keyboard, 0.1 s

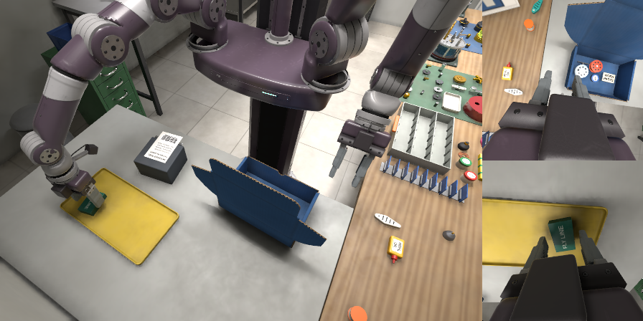R -447 668 358, -1 100 -3, -96 0 29, 63. L 241 500 327, -28 82 -50, -87 0 48, 42. Base. Camera 710, 0 80 60, 100 0 0

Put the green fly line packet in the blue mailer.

R> a1 f6 z10
